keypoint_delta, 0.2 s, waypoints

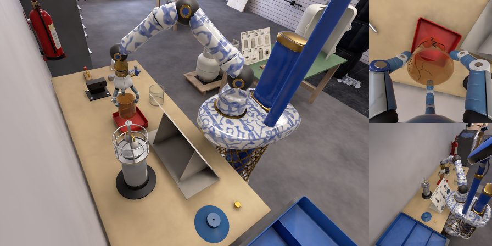R -234 673 802, 0 100 0, 41 0 -91, 86, tips 0 -51 147, 45 25 146, -45 24 147. Base. Camera 839, 7 71 70, 99 -10 0

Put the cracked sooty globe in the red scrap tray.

R499503500506500486494501513t500512498i485491498m514491499 B500500500
